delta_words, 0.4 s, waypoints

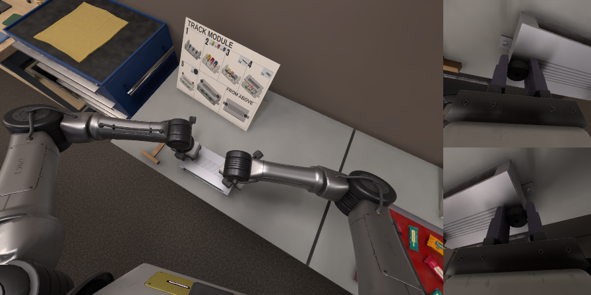R 43 636 124, 0 100 0, 75 0 -67, 29. L -126 639 223, 0 100 0, 92 0 -39, 28. Base. Head 14 69. Camera 712, 0 93 36, 100 0 0

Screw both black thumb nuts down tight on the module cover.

R left 1 up 1 cw 1 close 10 L right 1 down 1 away 2 cw 10 close 10 B500500500
